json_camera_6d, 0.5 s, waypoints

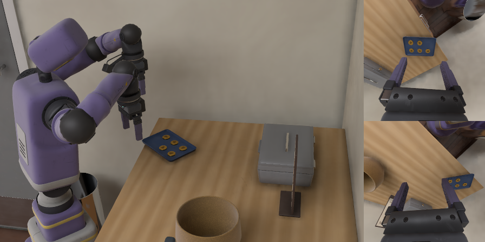R -139 25 1386, 6 86 50, -53 -40 75, 68. L -146 -111 1593, 6 86 50, -54 -40 75, 68. Camera 950, -6 -86 -50
{"right": {"position": [-0.139, 0.025, 1.386], "rotation": [-0.843, 0.309, -0.440, -0.535, -0.396, 0.747], "gripper": 0.068}, "left": {"position": [-0.146, -0.111, 1.593], "rotation": [-0.842, 0.311, -0.441, -0.537, -0.396, 0.745], "gripper": 0.068}}

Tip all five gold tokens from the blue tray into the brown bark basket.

{"right": {"position": [-0.139, 0.037, 1.393], "rotation": [-0.843, 0.309, -0.440, -0.535, -0.395, 0.747], "gripper": 0.068}, "left": {"position": [-0.147, -0.099, 1.598], "rotation": [-0.842, 0.311, -0.441, -0.536, -0.395, 0.746], "gripper": 0.068}}
